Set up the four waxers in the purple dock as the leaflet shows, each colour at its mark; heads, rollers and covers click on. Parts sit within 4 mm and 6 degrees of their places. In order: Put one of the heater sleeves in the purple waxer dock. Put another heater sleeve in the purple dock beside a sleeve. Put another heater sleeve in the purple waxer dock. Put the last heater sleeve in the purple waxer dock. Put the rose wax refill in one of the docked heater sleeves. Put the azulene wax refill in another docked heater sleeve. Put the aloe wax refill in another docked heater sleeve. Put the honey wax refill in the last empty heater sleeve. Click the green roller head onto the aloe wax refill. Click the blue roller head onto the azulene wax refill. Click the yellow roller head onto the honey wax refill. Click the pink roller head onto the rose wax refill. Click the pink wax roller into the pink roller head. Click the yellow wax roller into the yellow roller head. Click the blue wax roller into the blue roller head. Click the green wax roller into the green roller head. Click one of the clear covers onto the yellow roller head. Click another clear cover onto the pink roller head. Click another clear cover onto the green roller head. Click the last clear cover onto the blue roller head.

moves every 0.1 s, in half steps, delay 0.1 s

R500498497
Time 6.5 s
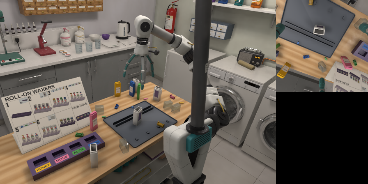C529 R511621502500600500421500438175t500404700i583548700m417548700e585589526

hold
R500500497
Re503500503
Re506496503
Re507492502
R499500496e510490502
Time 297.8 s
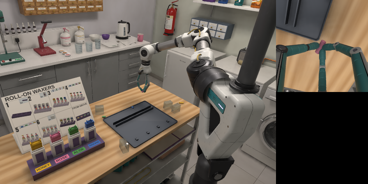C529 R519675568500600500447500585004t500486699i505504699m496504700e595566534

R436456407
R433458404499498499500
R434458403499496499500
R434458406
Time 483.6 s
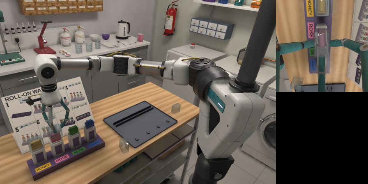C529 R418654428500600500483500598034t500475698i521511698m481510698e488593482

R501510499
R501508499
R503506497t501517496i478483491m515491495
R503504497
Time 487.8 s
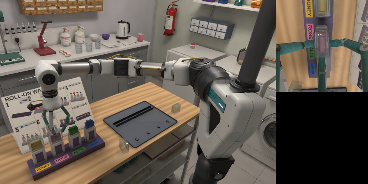C529 R418660427499600500483500598034t500475698i521511698m481511698e488596482

hold
R501514499
Rt501517496i480483492
R503516500t501516496
R503518500
hold
R501518499
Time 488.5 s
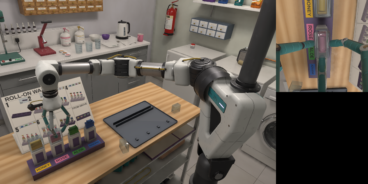C529 R418660427499600500483500598034t500475698i521511698m481511698e488596482

Rt500516495i479488493m519489493
R501500499500500500500
hold
hold
hold
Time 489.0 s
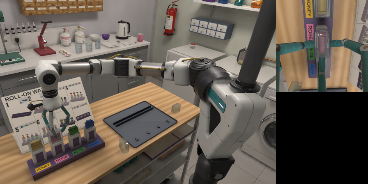C529 R418660427499600500482500598034t500476698i520512698m481511698e489596482

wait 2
R504500498
R504498498
R501496499
R501494499
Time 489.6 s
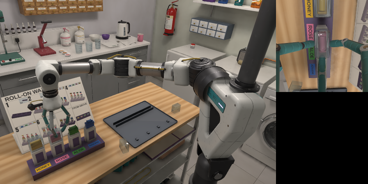C529 R418660427499600500482500598034t500476698i520512698m481511698e489596483

hold
R503494497
hold
R504492498
R504490498
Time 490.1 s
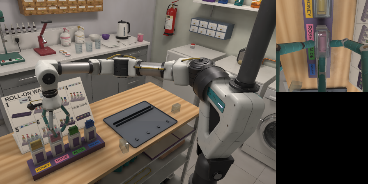C529 R417660427499600500483500598034t500476698i520513698m481511698e489596483

hold
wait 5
R503496497
R503498497t500512497i484489494m515492495
Rt500504499i495496498m505497498
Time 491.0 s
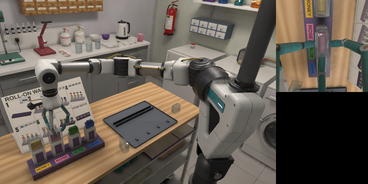C529 R418659427499600500483500598034t500476698i520513698m481511698e489596483

R504498498t500499500i501500500m499500500
Rt500499500i501501500m499501500
Rt500499500i501501500m499501500
Rt500498500i501501500m498501500
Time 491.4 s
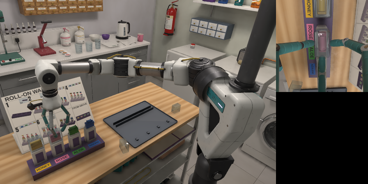C529 R418659427499600500483500598038t500474698i522514699m480512698e489596483

Rt500498500i501501500
hold
hold
Ri502501500m498501500
Rt500499501m496502501
